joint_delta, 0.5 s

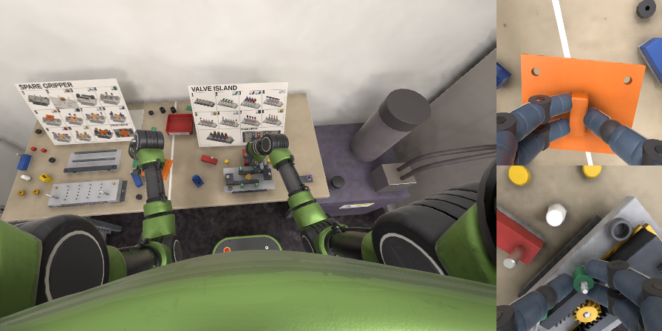R joints -15 0 89 28 -62 140, 466 -59 80, -12 3 -99, -64 -77 5, 9, tips 0 -13 145, 12 13 147, -12 13 147. L joints 9 -1 101 -36 -82 -116, 468 349 146, 0 0 -100, 28 96 0, 7, tips 0 12 144, 12 -13 146, -12 -13 146. Torso joints 844. Base. Head -4 67. Camera 91 -3 965, 39 -3 -92, -7 -100 0

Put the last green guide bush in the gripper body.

R500500500500500499517t500492501i500509500m500511499 L500500501500499499493t500474486i500525487m500525487 B500500500
